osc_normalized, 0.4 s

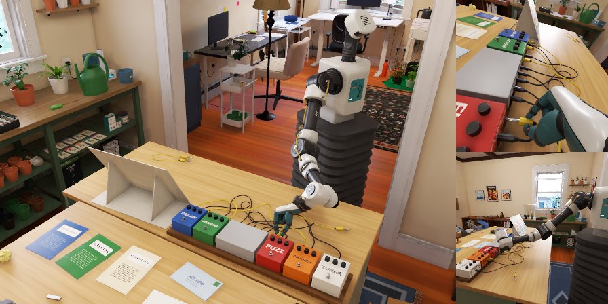R 368 -642 48, 17 -34 -92, -95 -29 -7, 1, tips 14 34 124, 18 55 126, 6 45 62, -10 42 56, -22 42 51. Base. Camera 1299 -1405 1051, -76 43 -48, 49 87 0

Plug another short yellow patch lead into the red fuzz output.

[0.021, -0.029, 0.003, 0.000, 0.000, 0.000, 1.00, 0.000, 0.000, 0.000, 0.000, 0.000, 0.000, 0.000, 0.000, 0.000, 0.000, 0.000, 0.000, 0.000, 0.000, 0.000, 0.000, 0.000, 0.000]
